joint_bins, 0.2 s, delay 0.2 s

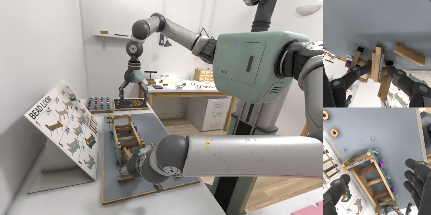R joints 121 42 -122 110 -73 18 -2, 508 -244 203, 0 0 -100, -91 41 0, 99, tips 0 -59 145, 23 58 147, 0 58 147, -23 58 147. L joints 60 35 -73 76 -55 21 -36, 585 35 57, -2 -79 -61, 94 19 -28, 28, tips 0 26 145, 23 -99 132, 0 -19 145, -23 -102 130. Torso joints 757. Camera 720 466 456, -43 -82 -37, -90 43 9

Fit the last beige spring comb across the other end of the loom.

128 128 128 128 128 128 128 203 128 128 128 128 128 128 128 128 128 128 128 128 128 126 128 127 129 127 128 67 128 128 128 128 128 128 128 128 128 128 128 128 128
